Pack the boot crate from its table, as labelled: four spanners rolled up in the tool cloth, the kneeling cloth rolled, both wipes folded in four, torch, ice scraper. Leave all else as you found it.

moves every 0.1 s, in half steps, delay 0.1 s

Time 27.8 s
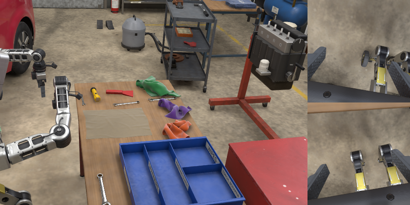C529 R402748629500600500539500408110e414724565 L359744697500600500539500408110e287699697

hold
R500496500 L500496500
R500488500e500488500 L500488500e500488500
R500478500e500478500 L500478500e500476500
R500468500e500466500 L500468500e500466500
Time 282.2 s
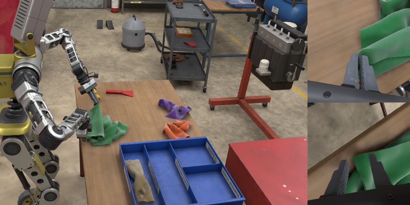C529 R428777639501590544501456590031e411712545 L435762707552582476458501409005e374690779

R500508507473494500500
R500506507474494498500
R500506507474494498500
R500508507473494500500
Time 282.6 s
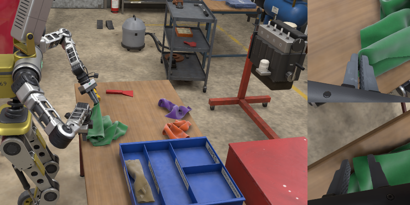C529 R428778641500597526498474597031e418716554 L435762707552582476458501409005e374690779

R498512506474496501500
R499516504476498499500
R500514500484498498500
hold
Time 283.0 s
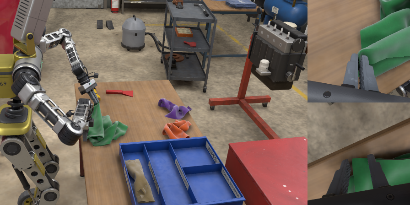C529 R428781642499600508495492600031e425720565 L435762707552582476458501409005e374690779

hold
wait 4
R500502500
R499504502499500502495
R499504504
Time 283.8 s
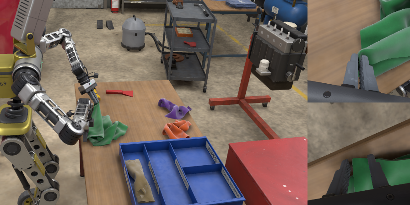C529 R428781642500600507495493600032e426720566 L435762707552582476458501409005e374690779

R499502504498500499495
R500502507
R500502507500500500490
R500502507
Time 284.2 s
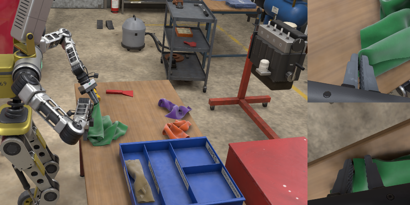C529 R428781643500600507494493600014e426721567 L435762707552582476458501409005e374690779

R499504504499500502496
R501504506
R500502507500500500493
R500502507500500500493
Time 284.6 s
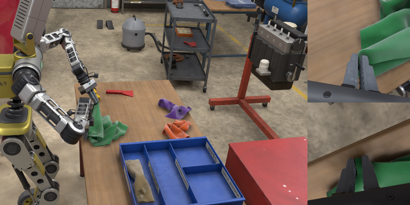C529 R427781645499600507494493600010e427721569 L435762707552582476458501409005e374690779

R499502504500500500495
R499502504500500500495
R500504503
hold
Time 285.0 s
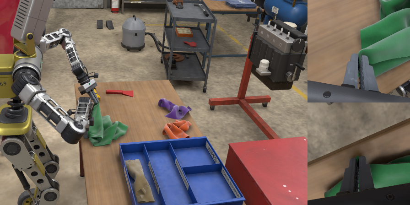C529 R427781645499600507494493600004e427721570 L435762707552582476458501409005e374690779

hold
R500502503500500500490
hold
hold
R500502500
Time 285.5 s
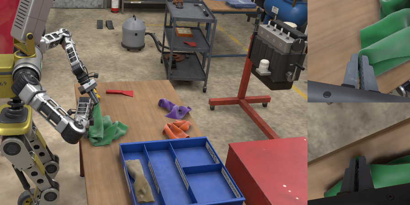C529 R427781646500600507495493600004e427722570 L435762707552582476458501409005e374690779

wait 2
R504488498504500501500
R508472496509502502500
R511464495512502501500
R512464497512500501500
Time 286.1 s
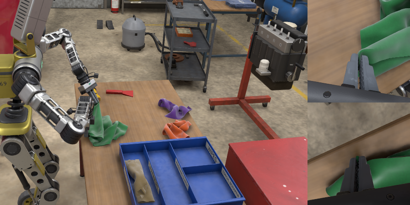C529 R429778645499599511496489599004e427720568 L435762707552582476458501409005e374690779

R513464499514500501500
R516464502514500501500
R515464503516500502500
R516466502516500502500
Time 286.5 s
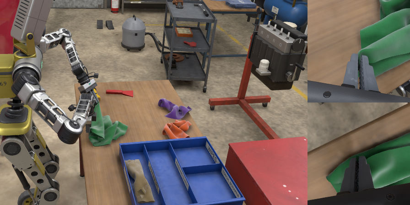C529 R431770645499598521495479598003e425716562 L435762707552582476458501409005e374690779

R519466501516500502500
R518466503516500502500
R516466502516500502500
R514468501516500499500
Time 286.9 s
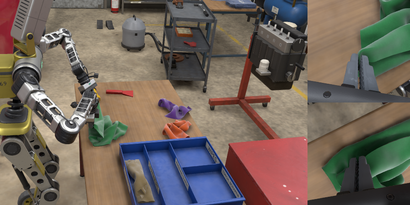C529 R435763645498595532496468595003e424713557 L435762707552582476458501409005e374690779

R510480500510500500500
R504494501
hold
hold
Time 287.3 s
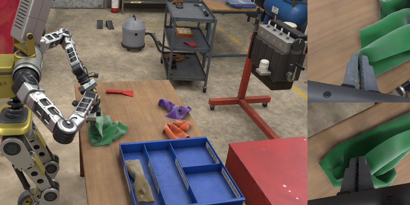C529 R437759645498593537496463593003e422711554 L435762707552582476458501409005e374690779

hold
hold
hold
R497502500
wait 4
R506476505502500494500 L501476506
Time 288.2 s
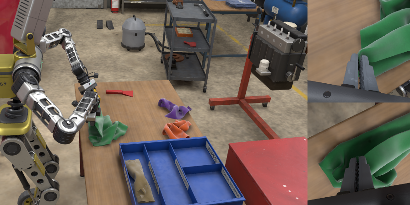C529 R436760645498593537496463593003e422711555 L435762707552582476458501409005e374690779

R515452511504500488500 L505450511498500499500
R518440513505502486500 L505436514
R517442515505502486500 L503438512500500497500
R518442516505500486500 L503440512498500496500
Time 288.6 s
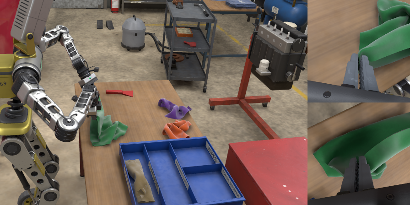C529 R439750647505592539493461592003e424708555 L435752709553581476458500409005e370686780

R518444516505500486500 L503440512
R518442516505500486500 L503440512
R517442515504502488500 L503440512500500497500
R518442516505502486500 L502438511498500496500
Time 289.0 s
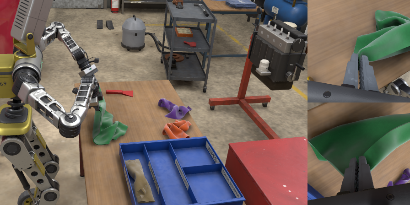C529 R443738651515590542489459591003e427705557 L436739712554580475458500409005e364681782

R517444515505500486500 L500440510
R513442512504500488500 L500440510500500497500
R507440510504500491500 L499440512498500496500
R502438511504502491500 L498438513498500496500
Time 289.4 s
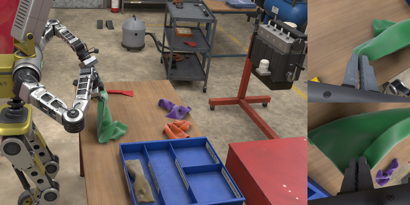C529 R446725653523587544486458590003e430701560 L436726714556579474458500409005e359678783

R500440510504502491500 L498438513498500496500e474482501
R502440511504500491500 L499436512498500496500
R500440510506500492500 L498436509498500496500
R498438509506500492500 L497438508498500496500
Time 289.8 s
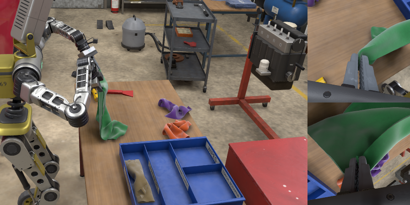C529 R447712656529584546484456589003e433695563 L436713716558576473458500409005e354675783

R498440509504500491500 L496440509498500496500
R500438510504500491500 L495440511496500495500
R502438511505500494500 L495440511498500493500
R503440510506502492500 L496438509
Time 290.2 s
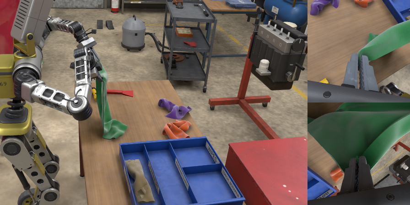C529 R446699658534580549481455587003e436689567 L435700719561574471458499409005e351674783

R501442508504502491500e505462516 L497438508498500496500
R500440507504500491500 L495438506498500496500
R498438509505498494500 L492438504498500496500
R498438506505498496500 L495436504498500496500e500480497
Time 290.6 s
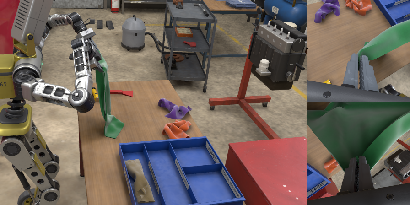C529 R446686659539577551479453586003e437682570 L433686720563572470458500409005e349672783

R498438503505500494500 L496436505499500494500e498478496
R498440503505500494500 L496438505499500494500
R498440506505500494500 L495440506498500496500
R499438504505500494500 L496438505496500495500
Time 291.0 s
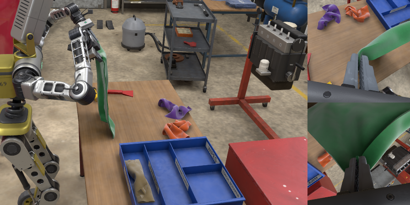C529 R446673660542573554477452584003e438675573 L432673721566569469458500409005e349668782

R496442502504500495500 L496444505
R497462500502500497500 L498464503500500497500
hold
hold
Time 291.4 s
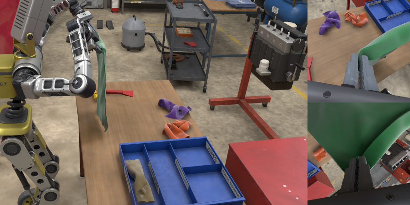C529 R445663661544571555475451584003e438669576 L432663722567567469458500409005e351665781

hold
hold
hold
hold
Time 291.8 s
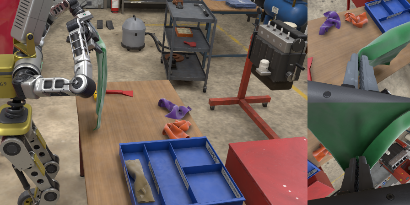C529 R446663661544571555475451584003e438669576 L432663722567567469458500409005e351665781

R500520503 L498518509500498500500
R501542506498502499500 L500538517500496503500
R501552508 L500546520500496503500
R502548511498502499500 L504546518500496503500
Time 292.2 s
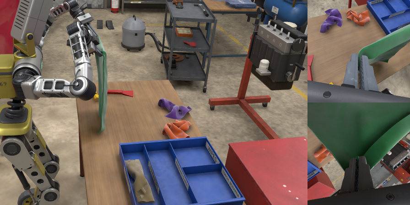C529 R446669662545571554476452584003e438671575 L432668724567568470459500409005e349667782

R508546509497502500500 L514542515500496503500
R516542509496502499500 L525540513502496501500
R524538508 L532538511502496501500
R530536510498502499500 L533540509500496503500
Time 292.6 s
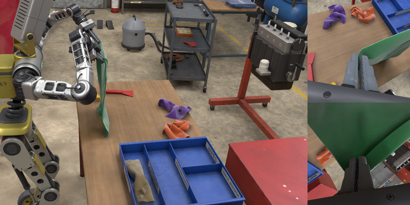C529 R448679664546572551477454586003e439676575 L436677727567569472462500408005e348671783

R534536505498504499500 L533538509500494503500e511494498
R534538505496504499500 L535536510
R534538505 L533534509502496501500
R534536508498502499500 L531538508502496501500
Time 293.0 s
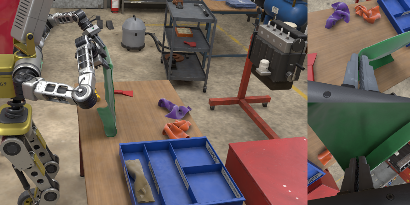C529 R455687665547573549479456587003e439680575 L443686729567570475465500406005e350671783

R534536508497502498500 L531536508502496501500
R531534508497504498500 L531536508500496500500
R533536509 L531536508500496500500
R535536510498502499500 L533538509499496502500
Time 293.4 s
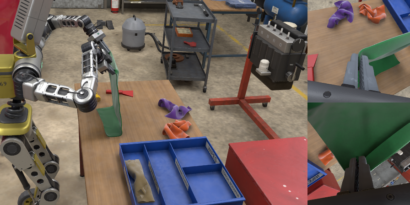C529 R462694667549574547480458588003e440685576 L450694731567571477467500405005e354671783

R534536508 L533536509500496500500
R534534508498502499500 L533534509500496500500
R534536508498502496500 L533532509500496500500
R536536509 L534534508502496501500
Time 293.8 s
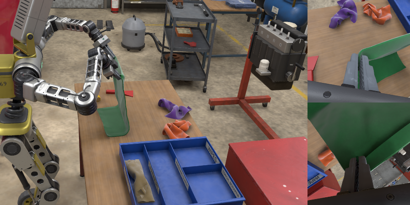C529 R470702669550574545481459589003e440689577 L457701732567571478470499405005e359672782

R536536509498502499500 L533534509502496501500
R534536508498502499500 L534534508500496500500
R532534506 L533536509500496500500
R531536508500502497500 L535536510500496500500e526496492
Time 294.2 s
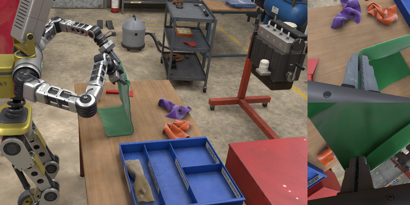C529 R477710670551574544481460590003e440693578 L464709734567572480472500404005e364673781

R533536509 L533534509500496500500e526498492
R534536508498502499500 L531532508500496500500
R534534508498502499500 L531534508500496500500
R531534508497502498500 L531536508500496500500
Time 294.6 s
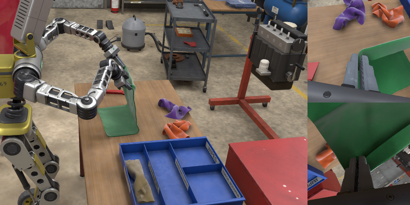C529 R485718672552574543481461590003e441696580 L471716736567572482475499403005e370674779

R531536508 L531536508500496500500
R533534509500502497500 L533534509502496501500
R533534509500502497500 L534536508502496501500
R533536509498502499500 L534538508500496500500
